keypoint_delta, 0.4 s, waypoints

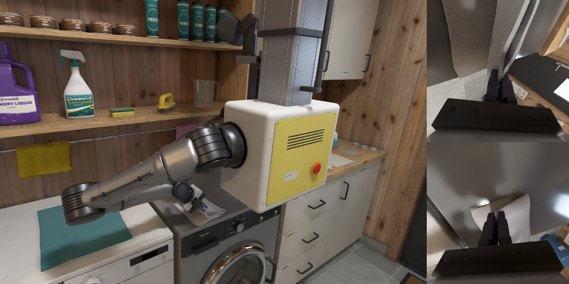R -123 580 1047, 20 97 15, 78 -24 58, 5. L -26 582 910, 55 72 42, 58 -69 43, 5. Base. Camera 653, 1 31 95, 100 -4 0

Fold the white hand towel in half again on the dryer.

R494506494509498506502500501 L497508494500500502507493507 B500500500
